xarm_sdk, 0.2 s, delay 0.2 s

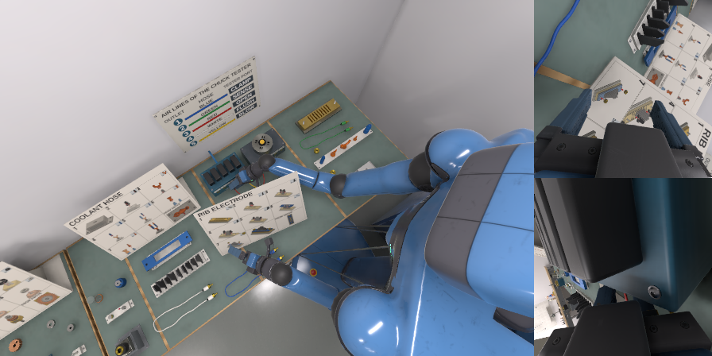R 658 58 45, 45 61 -65, -23 -63 -74, 27. L 445 282 101, 81 15 -57, 55 15 82, 94. Base. Camera 289 225 1157, 22 -24 -94, -82 -57 -5
right.set_servo_cartesian([657.8, 58.2, 44.6, -131.4, -8.1, -29.3])
right.set_gripper_position(247)
left.set_servo_cartesian([444.7, 282.4, 101.2, 125.0, 2.2, 102.1])
left.set_gripper_position(850)
base.move(0.0, 0.0, 0.0)

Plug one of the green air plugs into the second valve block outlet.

right.set_servo_cartesian([653.0, 50.4, 53.9, -131.5, -8.1, -29.3])
left.set_servo_cartesian([444.6, 281.7, 102.0, 124.8, 1.2, 99.6])
left.set_gripper_position(488)
base.move(0.3, -0.1, 0.0)
